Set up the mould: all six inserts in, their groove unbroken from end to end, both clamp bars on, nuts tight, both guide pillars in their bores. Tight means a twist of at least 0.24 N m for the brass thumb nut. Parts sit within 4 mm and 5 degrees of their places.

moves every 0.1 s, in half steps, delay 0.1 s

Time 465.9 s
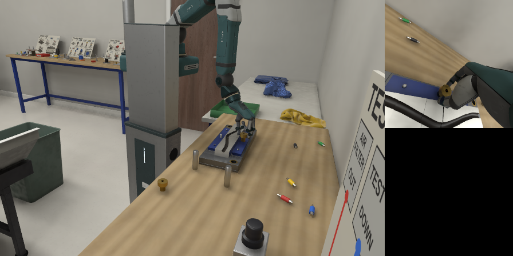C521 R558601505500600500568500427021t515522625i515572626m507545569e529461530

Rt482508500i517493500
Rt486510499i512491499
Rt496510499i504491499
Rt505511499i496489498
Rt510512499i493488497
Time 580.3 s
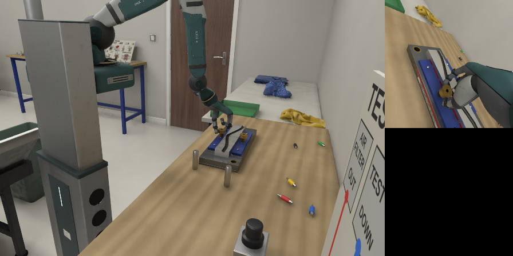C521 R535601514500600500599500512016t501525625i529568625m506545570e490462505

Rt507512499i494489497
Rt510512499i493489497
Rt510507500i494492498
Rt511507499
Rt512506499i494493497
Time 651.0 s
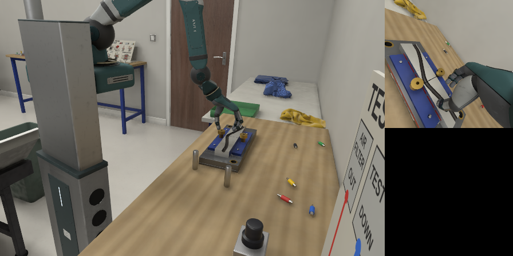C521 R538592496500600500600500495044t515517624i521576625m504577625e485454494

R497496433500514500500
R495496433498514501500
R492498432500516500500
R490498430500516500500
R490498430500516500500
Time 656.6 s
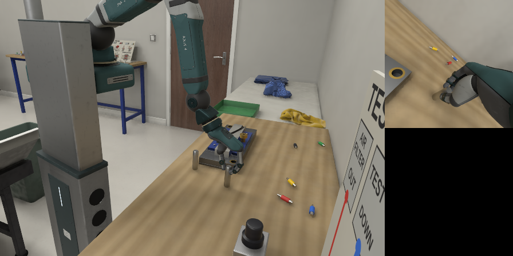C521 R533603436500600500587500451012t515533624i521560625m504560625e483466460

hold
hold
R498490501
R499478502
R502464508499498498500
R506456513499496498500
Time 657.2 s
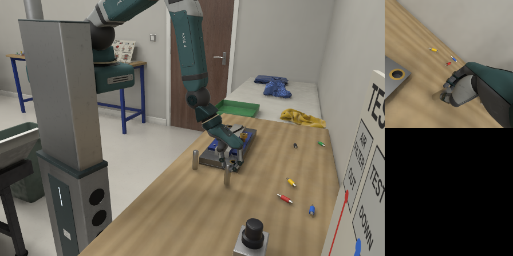C521 R532600437500600500587500451013t516533624i521560625m504560625e482464460

R509460525500494500500t501514496i500492498m500494498
R513470534500492500500t501515495i500490497m500494497
R513480540500490500500t501517494i500489496m500493497
R514484544500488500500
R512488546500488500500i499490496
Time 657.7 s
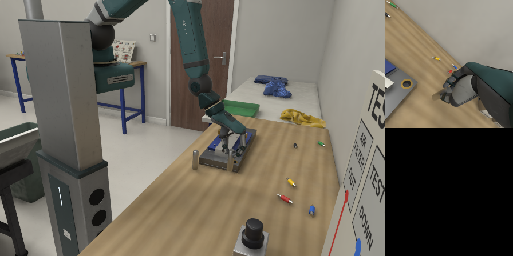C521 R535592445500600499590499457011t516533624i522559625m503559625e480457466

R512492546500490500500m501493497
R514498546500490500500
R517504547500490500500
R517508547500490500500
R514510546500490500500
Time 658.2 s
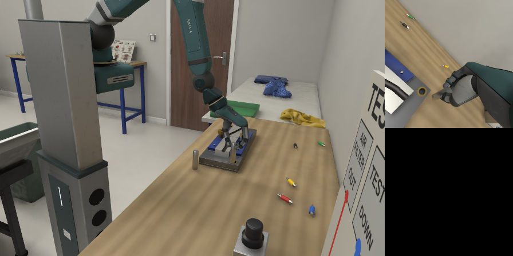C521 R539592457500600499594499467011t516533624i522559625m504560625e482456473

R512510538500492500500
R507508527500494500500
R504506515
R502502508
R501500504
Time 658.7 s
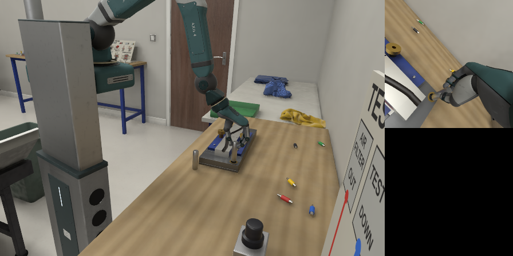C521 R541594464500600499596500472011t516533624i522559625m504560625e485458477

R501500502500500500500
R501500502
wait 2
R499500502
hold
R501502504500498500500
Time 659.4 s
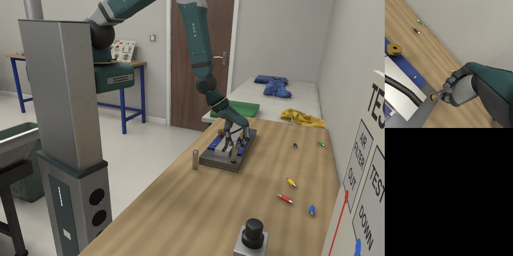C521 R541594465500600500596500472011t516533624i522559625m504560625e485458477

R501502504
R501502502
hold
hold
hold
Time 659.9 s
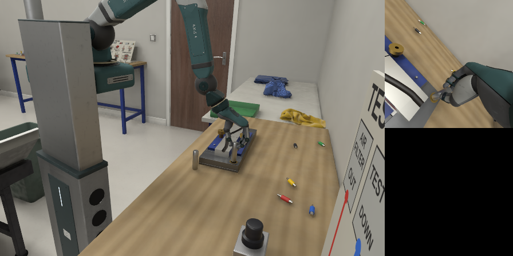C521 R542595465500600499596500473011t516533624i522559625m504560625e486459477

R501498502
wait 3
R499500498
hold
R501500498
R499500498
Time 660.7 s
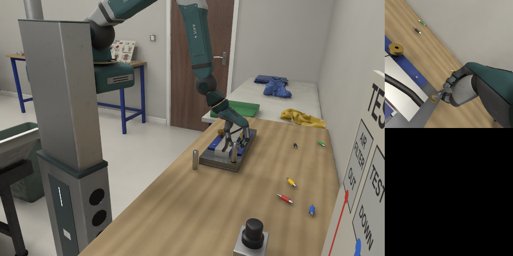C521 R542595465500600499596500473011t516533624i522559625m504560625e486459477

R498502499
hold
R500502500
hold
R500502500
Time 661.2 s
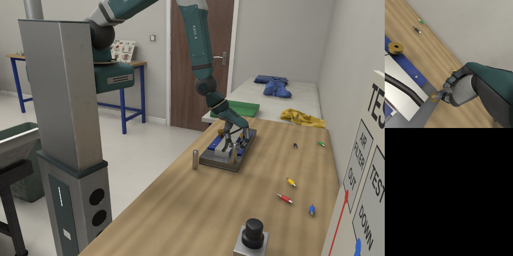C521 R542596465500600499596500473011t516533624i522559625m504560625e486460477

R500502500
R500504500
R500506500
R501506502
R500504500
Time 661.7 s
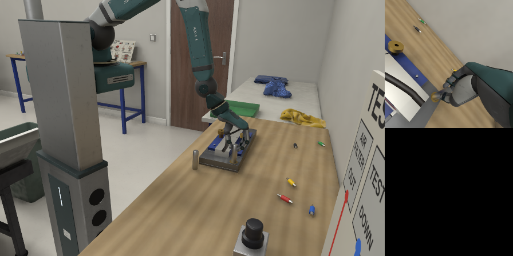C521 R542597465500600499596500473011t516533624i522559625m504560625e487461477

R500504500
R500504500
R498506501
R498506501
R500504500
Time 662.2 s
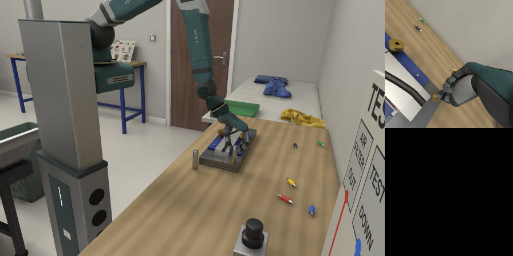C521 R542599465500600499596500473011t516533624i522559625m504560625e488462477

R500502500
R500504500
R500504500
R502504499
hold
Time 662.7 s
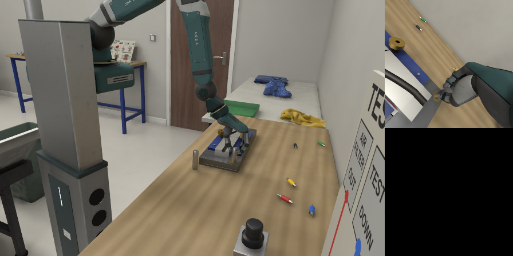C521 R542601465500600499596500473011t516533624i522559625m504560625e488463477

R500502500
R498504501t501516495m501492497
R500504500
R500504500
R499506502
R500498500
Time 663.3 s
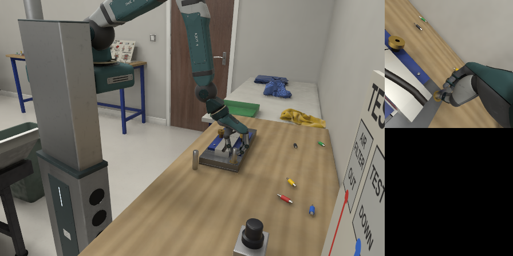C521 R542601465500600499596499473011t516533624i522559625m504559625e489464476

hold
hold
hold
hold
hold
R501500502t501512496i499493498m500494497
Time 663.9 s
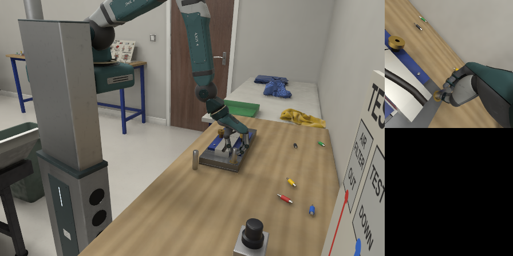C521 R542601465500600499596500473011t516533624i522559625m504559626e489464476

Rt500503499i500498499m500498499
Rt500499500i500501500m500501500
Rt500497500i500503500m500504500
Rt500495500i500506500m500507500
Rt500488500i500514500m500512499
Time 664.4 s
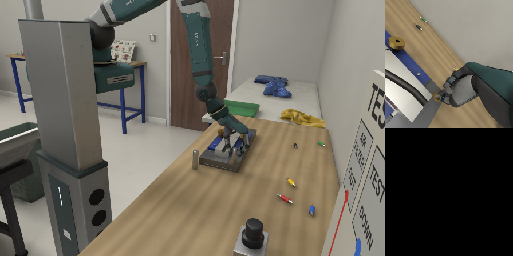C521 R542601465500600499596500473017t515530624i522561625m504562626e489464476

Rt500490500i500510501m500511500
Rt500494500m500507500
Rt500499500i499501500m500502500
hold
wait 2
R498488499
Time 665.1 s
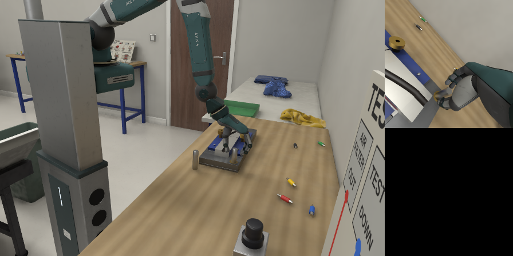C521 R542601465500600499596500473038t515520624i521572625m504573625e489464477

R498476499
R495464495500502500500
R486460493
R469470492500504500500
R452484492500506500500
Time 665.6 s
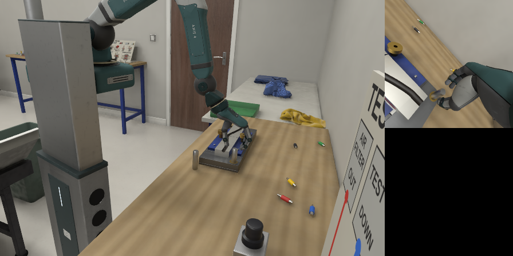C521 R540594464500600499596499472038t515520624i521573625m504573625e485458477

R445492494501506502500
R445496494501506502500
R445498494500506500500
R443500496500506500500
R443506496500506500500
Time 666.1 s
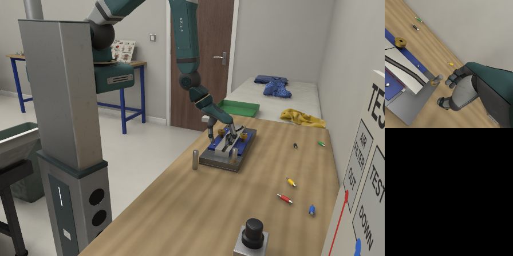C521 R526592463500600500594499467038t515520624i521573625m504573625e480453475

R445510496
R448514497501504502500
R452516498501506502500
R460516498
R471514499500504500500
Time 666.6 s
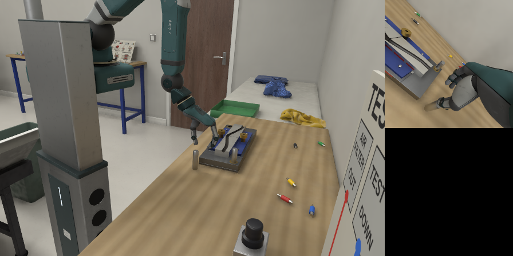C521 R512594462500600500593500462038t515520624i521573625m504573625e480454472

R482510501
R492506500
R496502499
hold
hold
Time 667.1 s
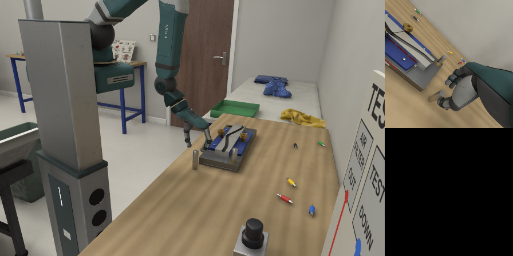C521 R507597462500600500592500461038t515520624i521573625m504573625e481456470

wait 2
R500504500
R500512500
R499518502
R499522502
R499520502
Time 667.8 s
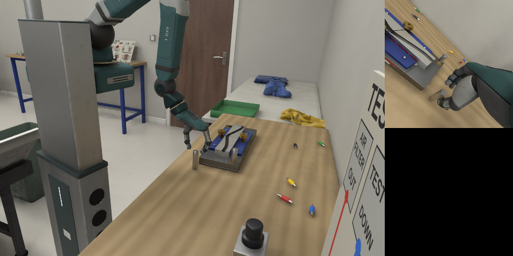C521 R507599463500600500592500461038t515520624i521573625m504573625e482458469

R499514502500498500500
R499508502
hold
hold
hold
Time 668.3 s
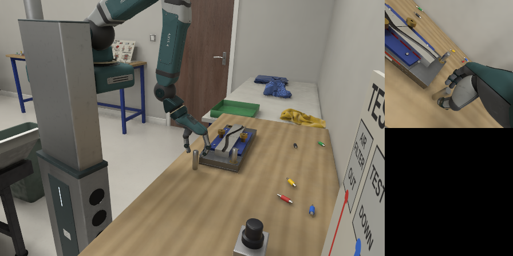C521 R507602463500600499592500461038t515520624i521573625m504573625e484462468

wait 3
Rt500505500i500496500m500495500
R499502498
Rt500505500i500496500m500495500
R500500500500500500500t500504500i500496500m500495500
Rt500504500i500496500m500495500
Rt500504500i500496500m500495500
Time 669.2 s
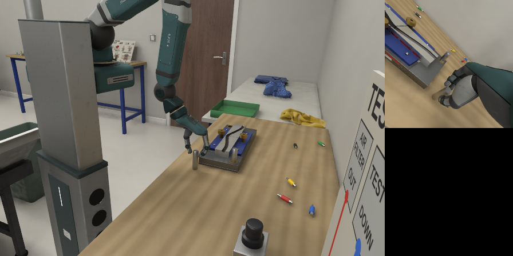C521 R507603463500600499592500461025t516527624i521567625m504566625e485462468

Rt500504500i500496500m500495500
Rt500504500i500496500m500495500
Rt499504500i500496500m500495500
Rt499504500i500496500m500499500
Rt500499500i500495500m500501500
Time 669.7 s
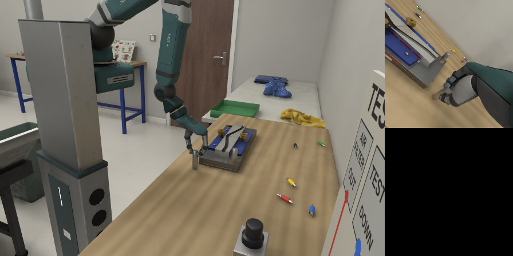C521 R507602463500600499592500461015t515531625i521561625m504560626e485462468

Rt500504499i500498499m500498499
Rt501512497i500495498m501494498
Rt501515495i500494497
hold
Rt501513496i499493498m500494498
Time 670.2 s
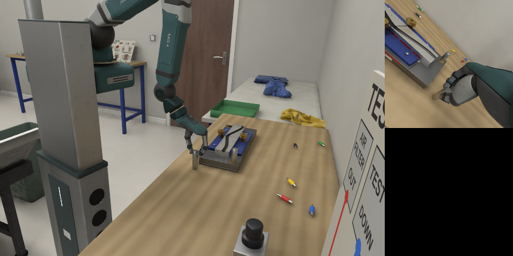C521 R507603463500600499592500461012t516533624i521560625m504560626e485462468

hold
Ri499492498
hold
R500492500
R500480500
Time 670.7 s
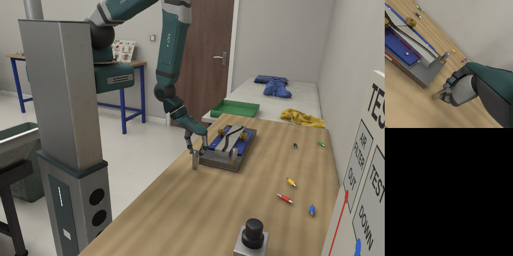C521 R507602463500600499592500461012t516533624i521560625m504560626e485462468

R501464502
R506448507500498500500
R512442515500494500500t501514496i500492497m500493497
R519446526500490500500t501515495i500491497
R526456536500488500500t501517494i499490496
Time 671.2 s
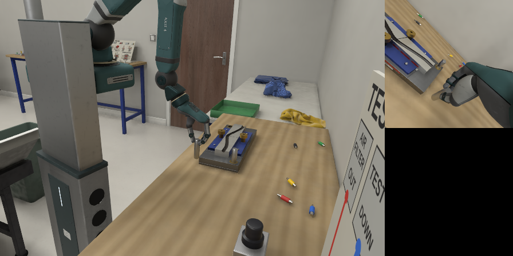C521 R508591465500600499593500464012t516533624i521559625m504560626e478451473

R530464544501486502500t502518494i499490496m501492497
R532470549501484502500
R533474553500484500500
R535480553500484500500
R535488555500484500500
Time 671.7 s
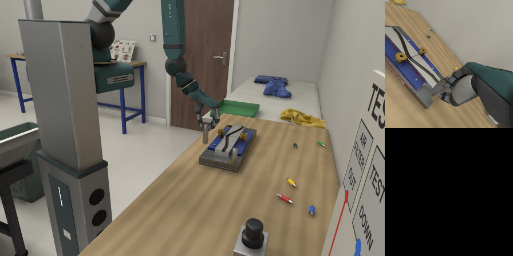C521 R517582477499600499598500478011t516533624i521559625m504559626e472443483

R536494557500484500500
R536496557500484500500
R534496557500484500500
R532496560502486499500
R530496560502486499500
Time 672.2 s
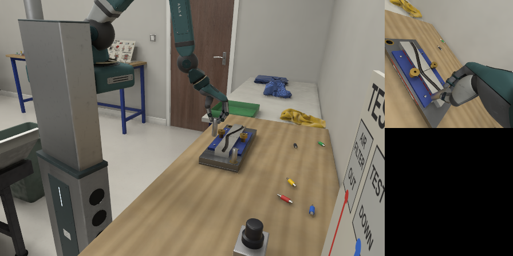C521 R526581492499600499600501493011t516533624i521559625m504559626e474443491

R528496559499486498500
R526496559500486500500
R527498561500486500500
R527498563500486500500
R527496561500486500500
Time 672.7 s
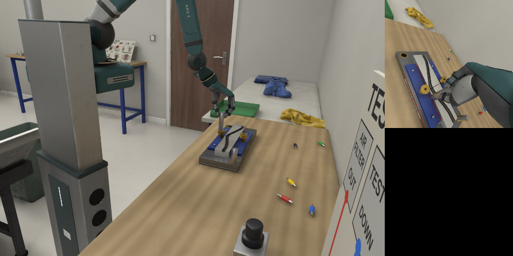C521 R534580507499600499600501507011t516533624i521559625m504559626e476444499

R525496562502486499500
R525496564501488498500
R523498564502488499500
R523498564500488500500
R521500565500488500500t500518494m501492496
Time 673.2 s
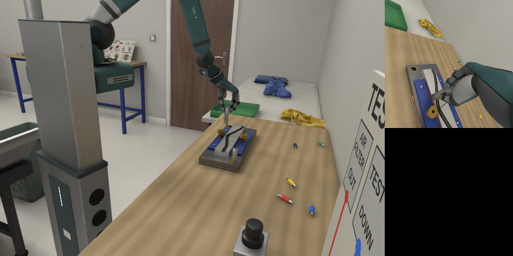C521 R541580524499600500598501519011t516533624i521559625m504559626e477447507

R521502565500488500500
R519506563500488500500
R517508564501488498500
R516512562501490498500
R516518560500490500500
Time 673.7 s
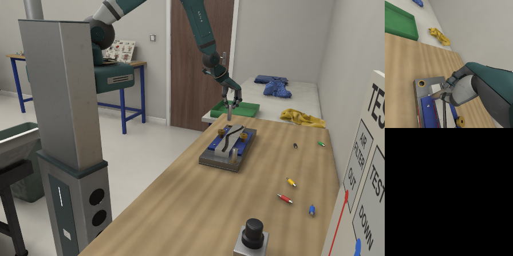C521 R547582541500600499595500530011t516533624i521559625m505559626e480451515

R515524556500490500500
R511534551500492500500
R506536540502494499500
R504532524
R501524512500498500500
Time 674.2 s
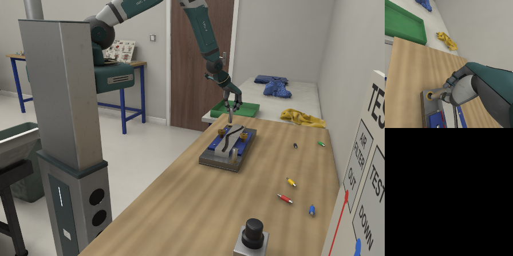C521 R550590554499600500593501537011t516533624i521559625m505560626e484460523

R500514506
R499506502
R500502500
hold
hold
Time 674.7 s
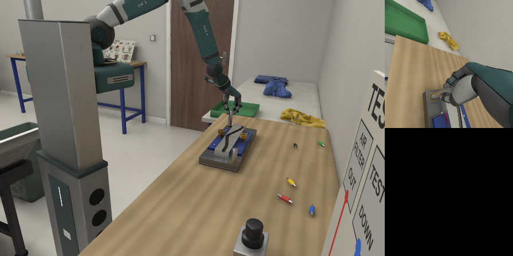C521 R550593555499600499593501538011t516533624i521559625m505560626e486463524

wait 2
R500500500
R500502500
R502504501
R502504501
R502504501t501517494m500491495
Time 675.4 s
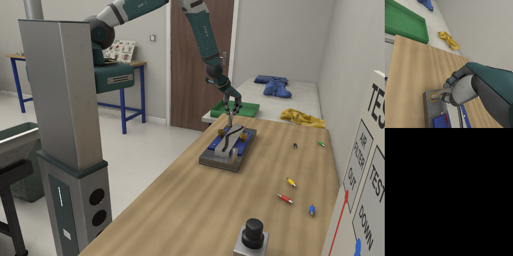C521 R551594555499600500593501538011t516533624i521559625m505560626e486464524

hold
R500500500
R500500500
hold
hold
hold
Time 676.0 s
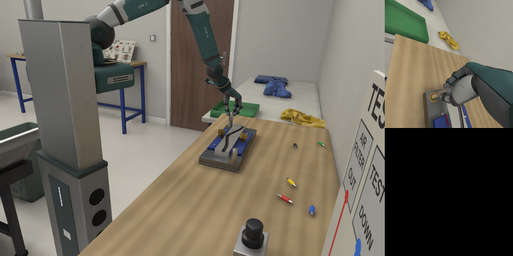C521 R551595555499600500593501538011t516533624i521559625m504559625e487465525

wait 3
R502500499
hold
R500502500
hold
R500502500
R500502500
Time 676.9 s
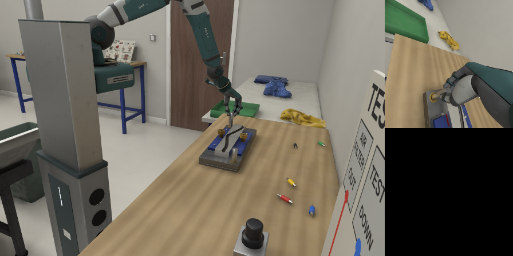C521 R551596555499600500593501538011t516533624i521559625m504559625e487465525

R502504499
R502504499
R500504500
R498506501
R498506499
